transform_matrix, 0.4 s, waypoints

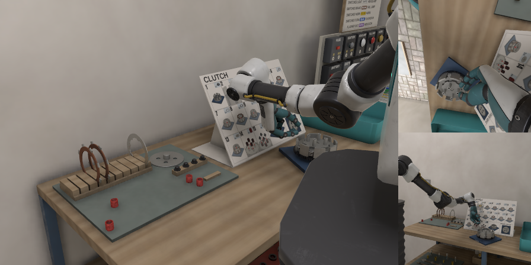R 289 -655 118, -69 -61 -39, 29 26 -92, 8, tips 15 35 124, 24 59 125, 6 59 125, -10 40 65, -22 39 59. Base. Camera 84 389 512, 42 -83 -37, -89 -46 -1
matrix: -0.663 0.290 -0.690 0.289 0.749 0.258 -0.611 -0.655 0.001 -0.921 -0.388 0.118; gripper: 0.008; thumb: 0.015 0.035 0.124; index: 0.024 0.059 0.125; middle: 0.006 0.059 0.125; ring: -0.010 0.040 0.065; little: -0.022 0.039 0.059
base: 0.000 0.000 0.000

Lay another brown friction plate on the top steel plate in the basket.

matrix: -0.844 0.365 -0.393 0.392 0.533 0.487 -0.692 -0.537 -0.061 -0.793 -0.606 0.117; gripper: 0.011; thumb: 0.015 0.034 0.124; index: 0.024 0.060 0.125; middle: 0.006 0.060 0.125; ring: -0.010 0.040 0.066; little: -0.021 0.039 0.060
